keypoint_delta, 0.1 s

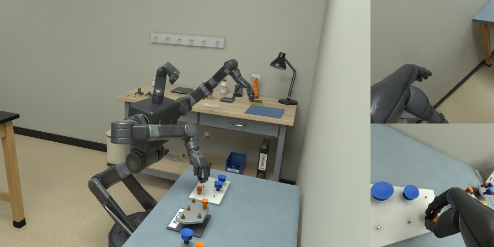R 106 717 1339, 0 100 0, 56 0 -83, 8, tips 15 34 124, 24 57 126, 6 57 125, -10 40 60, -21 40 55. L 384 508 2036, 0 100 0, -86 0 52, 96, tips 15 12 123, 21 -106 124, 4 -106 125, -13 -107 122, -28 -104 102. Base. Camera 1635, 1 32 95, 100 -4 0

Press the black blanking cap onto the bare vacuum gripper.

R487480453504499494495499507t501508498i499495499m500496498r500500498l500500499 L499500499501500501501500501 B500500500
